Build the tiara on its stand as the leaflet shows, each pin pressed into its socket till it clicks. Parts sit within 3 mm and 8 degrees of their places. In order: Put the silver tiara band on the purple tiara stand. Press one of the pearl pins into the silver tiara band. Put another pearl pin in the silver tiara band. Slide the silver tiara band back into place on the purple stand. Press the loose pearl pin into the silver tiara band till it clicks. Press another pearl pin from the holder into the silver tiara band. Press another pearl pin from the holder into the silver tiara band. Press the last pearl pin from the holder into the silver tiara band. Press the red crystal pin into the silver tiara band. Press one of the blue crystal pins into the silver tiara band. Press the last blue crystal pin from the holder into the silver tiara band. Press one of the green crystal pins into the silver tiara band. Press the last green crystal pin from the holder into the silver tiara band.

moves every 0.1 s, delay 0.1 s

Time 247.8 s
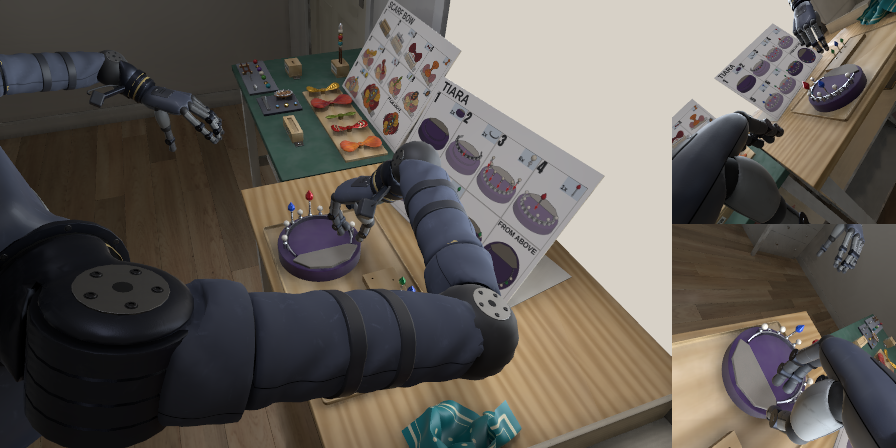C541 R509653421500600507420496560021t515529624i524565626m506565625r490540566l479539559e533603329 L421647490534594492409535522096t515512623i521394624m504394625r487393622l472396602e333591446

R540506465499492500500
R538507467499492500500
R533506471499493500500e504495486
R527505476499494500500
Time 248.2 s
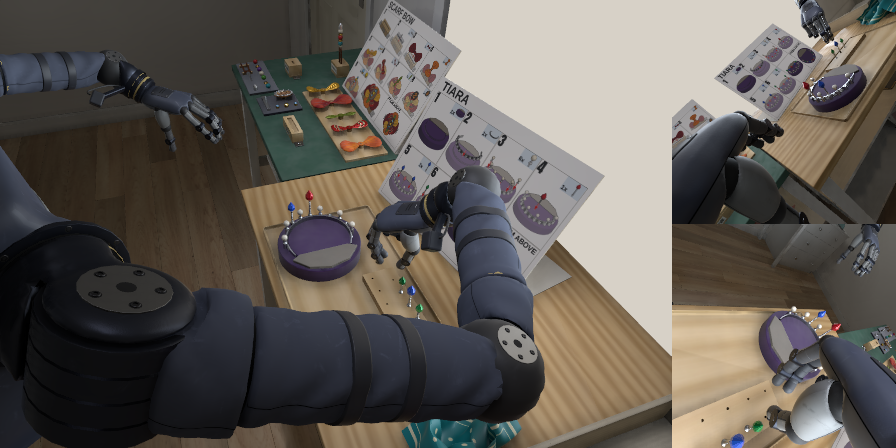C541 R526656406499600506413496550021t515529624i524565626m506565625r490540566l479539559e536603318 L421647490534594492409535522096t515512623i521394624m504394625r487393622l472396602e333591446

R519504483499496500500
R512503489499497500500
R505501495
R501500499
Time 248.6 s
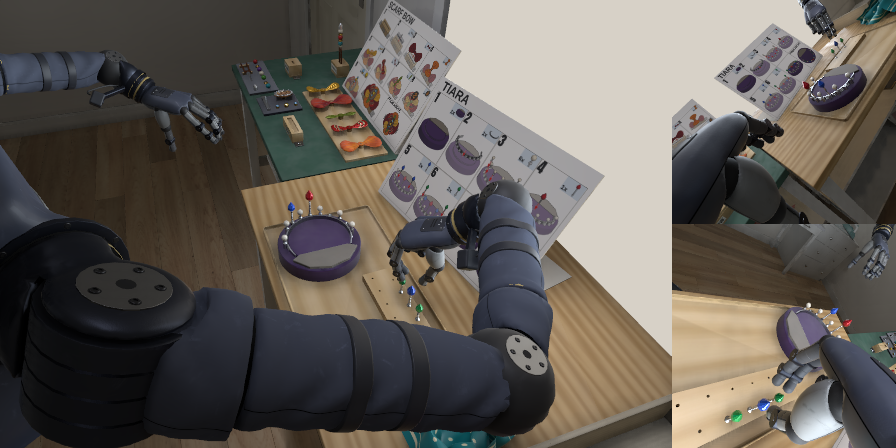C541 R533657399498600505411496545021t515529624i524565626m506565625r490540566l479539559e537602315 L421647490533594492409535522096t515512623i521394624m504394625r487393622l472396602e333591446

hold
hold
R500506501
R500512501
R500516501
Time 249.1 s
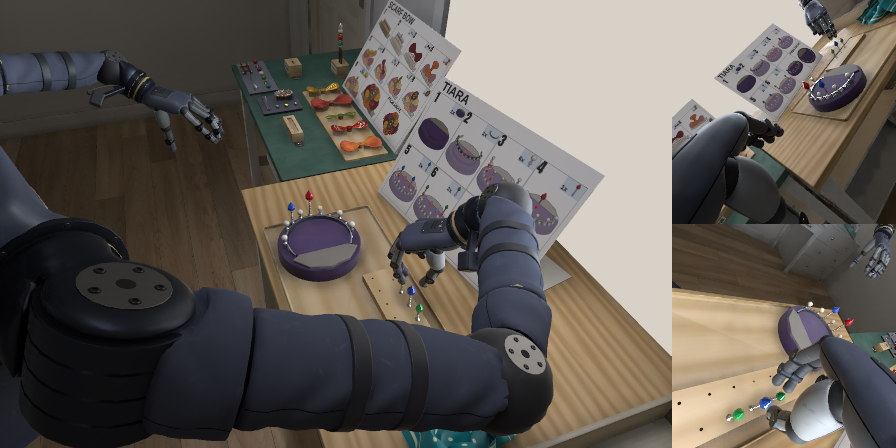C541 R533659399499600505411497545021t515529624i524565626m506565625r490540566l479539559e536602315 L421647490534594492409535522096t515512623i521394624m504394625r487393622l472396602e333591446

R500516501
R500513500
R500509500
hold
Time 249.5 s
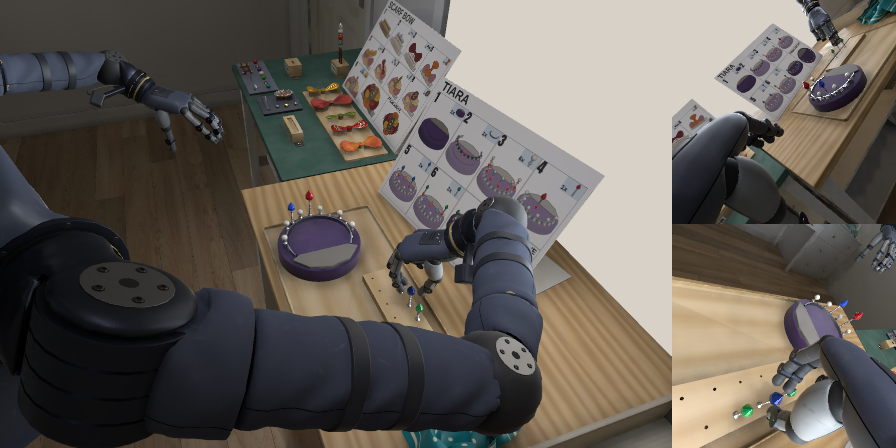C541 R533665400499600505411497545021t515529624i524565626m506565625r490540566l479539559e535605316 L421647490534594492409535522096t515512623i521394624m504394625r487393622l472396602e333591446

R500501499
R500500499t500503501i500495500m500496500
Ri500494500m500495500
Rt500504500i500494500m500495500
